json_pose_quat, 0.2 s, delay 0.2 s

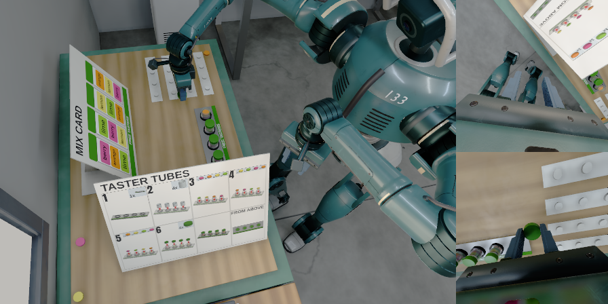R 418 -432 86, 1 0 -100, -26 -97 0, 32. L 324 30 244, 0 0 -100, 31 -95 0, 42. Base. Camera 721 231 945, -32 -39 -86, -85 52 9
{"right": {"position": [0.418, -0.432, 0.086], "rotation": [0.001, -0.992, 0.130, -0.003], "gripper": 0.032}, "left": {"position": [0.324, 0.030, 0.244], "rotation": [0.000, -0.987, -0.158, -0.002], "gripper": 0.042}, "base": [0.000, 0.000, 0.000]}

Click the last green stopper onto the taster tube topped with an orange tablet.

{"right": {"position": [0.372, -0.362, 0.088], "rotation": [0.001, -0.992, 0.129, 0.000], "gripper": 0.022}, "left": {"position": [0.325, 0.029, 0.244]}}
